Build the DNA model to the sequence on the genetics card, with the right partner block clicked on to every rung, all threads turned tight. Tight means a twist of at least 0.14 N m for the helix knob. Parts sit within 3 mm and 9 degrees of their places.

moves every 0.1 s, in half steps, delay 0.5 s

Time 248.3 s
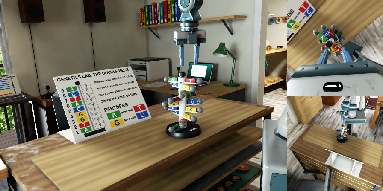C512 R542527498501599511599500489044e600439432

R493500505497542505500
R496500503498524502500
R498500502498514502500
hold
R500500500
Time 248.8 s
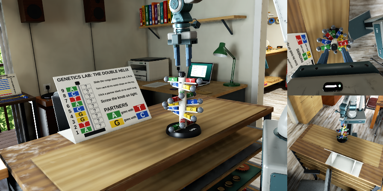C512 R538528501501600501560500420044e592441436

hold
hold
hold
R500510500
R500522498
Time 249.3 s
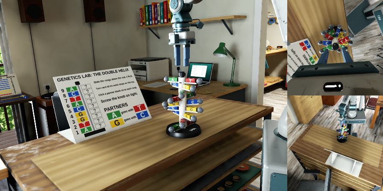C512 R537528501500600500550500413044e591442437

R500534498
R500536500
R500530502
R500520500502500500460
R500510500502500500460
R500502500500500500464
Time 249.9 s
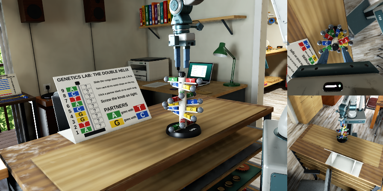C512 R537531501500600500550500413044e590442437

hold
R500500500500496500500
R500500500500474500500
R500500500500446500500
R500500500500420500500
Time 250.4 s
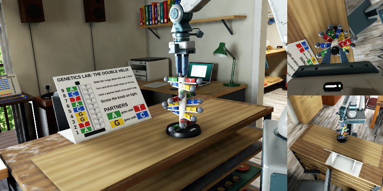C512 R537537501500600500550500413027e589443438

R500500500500404500500
R500500500500396500500
R500500500502394500500
R500500502502396500500
R500500502502396498500
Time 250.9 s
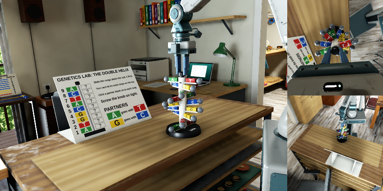C512 R537537501500600500571500429027e590442439

R500500502500396498500
R498500500500398498500
R498500500502412500500
R498500500502428500500
R498500500502448500500
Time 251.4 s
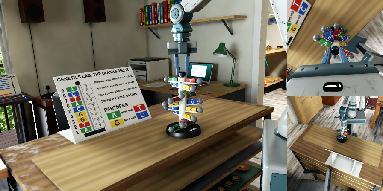C512 R537537501499600500599501514027e591442440

R498500500500466500500
R498500500500484500500
R498500500500494500500
hold
hold
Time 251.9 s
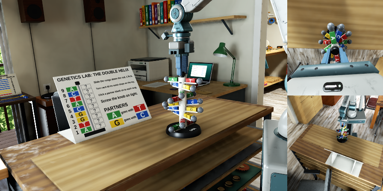C512 R537537501500600500559500580027e592442441

R498500500500500500515
R498500500500500500509
hold
hold
R502500500500502500500
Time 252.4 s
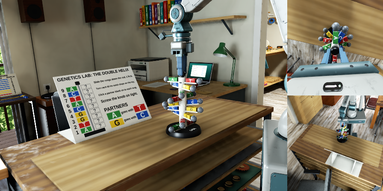C512 R537537501500600500550500587027e592442441

R506500497
R511500492500504500500
R520502485500506500500
R527506478500510500500
R531516475500512500500
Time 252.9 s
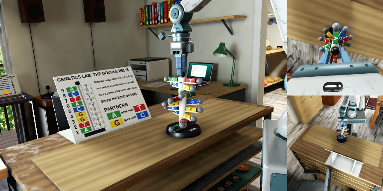C512 R537537501500600500550500587036e592442441

R529522478500512500500
R520526487500510500500
R511526492500508500500
R504520497
R500510500
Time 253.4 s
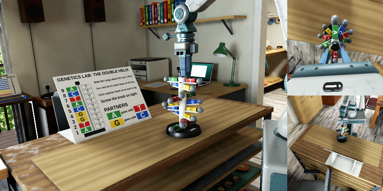C512 R542538497500600500556500583036e596441438

R500504500
hold
hold
R500500500500500500485
hold
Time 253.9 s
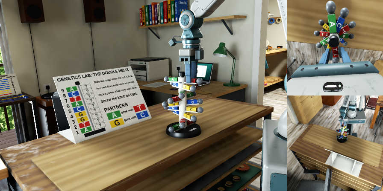C512 R545544495500600500560500580036e597441437

hold
hold
hold
hold
R500500500500498500500
R502498502500492500500
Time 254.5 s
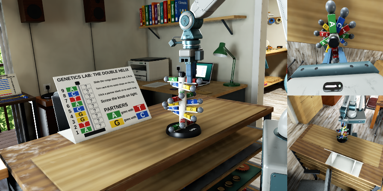C512 R545544495500600500560500580021e597441438

R505498503500484500500
R505500507500478500500
R505500507500478500500
R503500506500484500500
R503500504500492500500
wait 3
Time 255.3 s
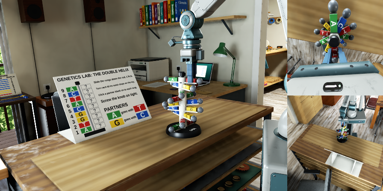C512 R546544495499600500550500587021e597441438

R500500500500500500519
hold
hold
hold
R500498500
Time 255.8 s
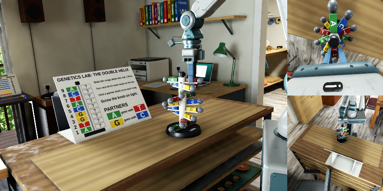C512 R546544496499600500545501589021e597441438

R500492500
R496482503
R491472505
R479470509
R470476515
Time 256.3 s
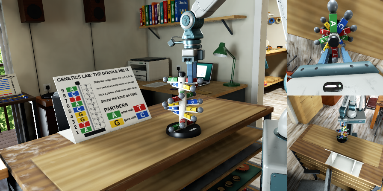C512 R546544496499600500545501589040e597441438

R466486517
R468494517
R477498511
R485500508502500500500
R492500503502500500460
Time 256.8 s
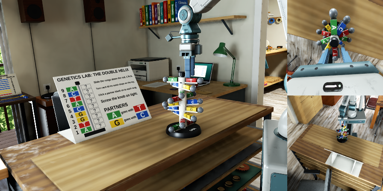C512 R543538498499600500545501589040e596441438

hold
hold
hold
R500500500500516500500
R500500500500544500500
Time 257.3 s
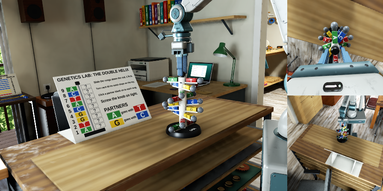C512 R537537501500600500545500589036e593442441

R500500500498572500500
R500500500498594500500
R500500500500606502500
R500500500500610502500
R500500500500610502500
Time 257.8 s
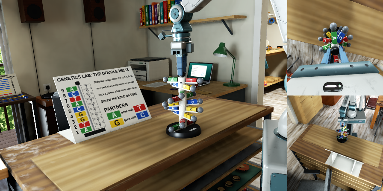C512 R537537501500600500558500582027e592442441

R500500500498612500500
R500500498498612502500
R500500500500612502500
R500500500500612500500
R500500500500612500500
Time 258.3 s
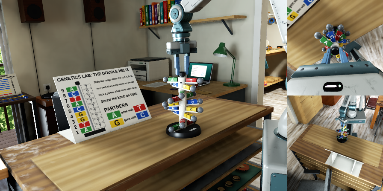C512 R537537501500600500600500503027e591442440

R500500500500612500500
R500500500500612502500
R500500500500604502500
R502500500500590500500
R500500500500568500500
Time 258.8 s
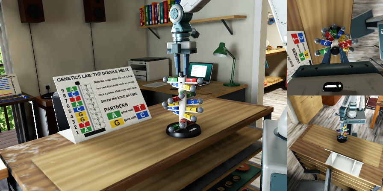C512 R537537501500600500555500417028e589443438

R500500500500546500500
R502500500500528500500
hold
hold
hold
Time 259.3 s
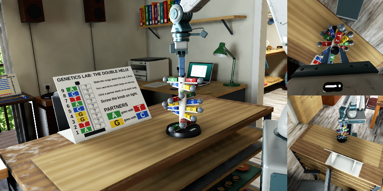C512 R537537501500600500474500403028e587443437

R500500500500500500515
R500500500500500500509
hold
hold
R500500500500486500500
R500500500500464500500
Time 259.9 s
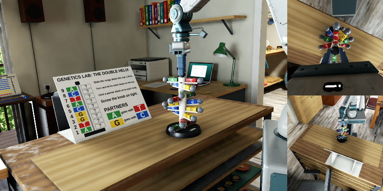C512 R537537501500600500463500407027e587443437

R500500500500446500500
R500500500500440500500
R500500500500448500500
R500500500500464500500
R500500500500480500464
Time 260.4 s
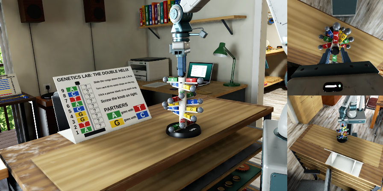C512 R537537501500600500469500405036e587443437

R500500500500492500500
hold
hold
hold
hold
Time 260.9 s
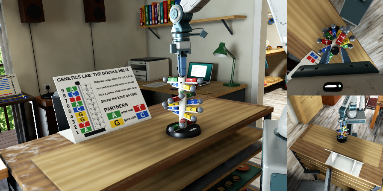C512 R537537501500600500512500401034e588443438

R500500500500514500500
R500500500500530500500
R500500500500538500500
R500500500500538500500
R500500500500530500500
R500500500500500500500
hold
